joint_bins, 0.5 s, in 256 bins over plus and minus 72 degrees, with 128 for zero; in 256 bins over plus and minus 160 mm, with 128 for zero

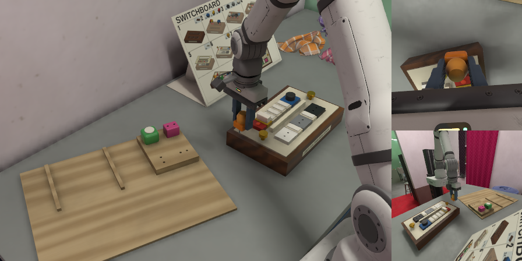R joints 23 39 105 1 37 68, 547 -206 118, 0 1 -100, 100 -3 0, 35. Torso joints 554. Base. Camera -36 465 788, 59 -51 -62, -66 -75 -1

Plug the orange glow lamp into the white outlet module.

147 127 132 127 125 97 53 128 128 128 128
